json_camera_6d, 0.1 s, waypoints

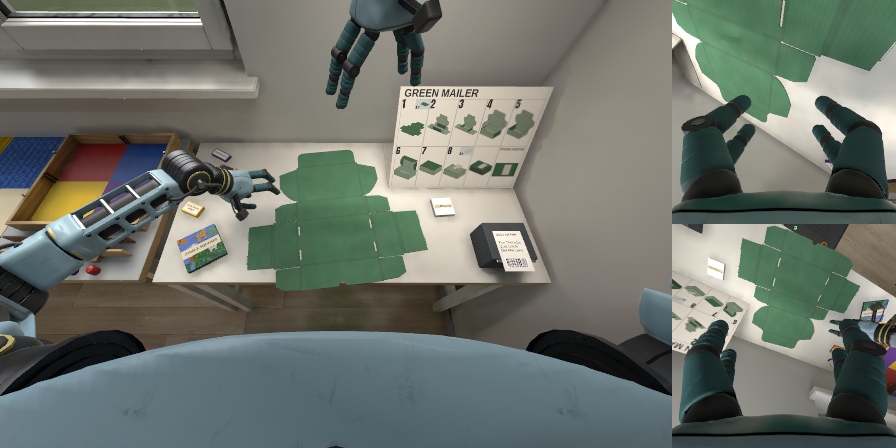R 60 -223 391, -1 48 88, -90 38 -21, 112, tips 19 -66 131, 19 66 131, -19 66 131, -19 -66 131. L -204 -84 678, 34 6 94, -85 45 28, 66, tips 19 40 131, 19 -42 132, -19 -42 132, -19 42 132. Base. Head 0 62. Camera 1473, 0 -47 -88
{"right": {"position": [0.060, -0.223, 0.391], "rotation": [0.433, 0.792, -0.431, -0.901, 0.376, -0.215], "gripper": 0.112, "thumb": [0.019, -0.066, 0.131], "index": [0.019, 0.066, 0.131], "middle": [-0.019, 0.066, 0.131], "ring": [-0.019, -0.066, 0.131]}, "left": {"position": [-0.204, -0.084, 0.678], "rotation": [0.406, 0.892, -0.201, -0.849, 0.449, 0.280], "gripper": 0.066, "thumb": [0.019, 0.040, 0.131], "index": [0.019, -0.042, 0.132], "middle": [-0.019, -0.042, 0.132], "ring": [-0.019, 0.042, 0.132]}, "base": [0.000, 0.000, 0.000], "head": [-0.001, 1.083]}

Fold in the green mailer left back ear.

{"right": {"position": [0.111, -0.168, 0.477], "rotation": [0.729, 0.599, -0.331, -0.684, 0.630, -0.369], "gripper": 0.112, "thumb": [0.019, -0.066, 0.131], "index": [0.019, 0.066, 0.131], "middle": [-0.019, 0.066, 0.131], "ring": [-0.019, -0.066, 0.131]}, "left": {"position": [-0.204, -0.076, 0.694], "rotation": [0.409, 0.890, -0.202, -0.848, 0.453, 0.276], "gripper": 0.054, "thumb": [0.019, 0.034, 0.131], "index": [0.019, -0.034, 0.132], "middle": [-0.019, -0.034, 0.132], "ring": [-0.019, 0.034, 0.132]}, "base": [0.001, 0.000, 0.000], "head": [0.002, 1.073]}
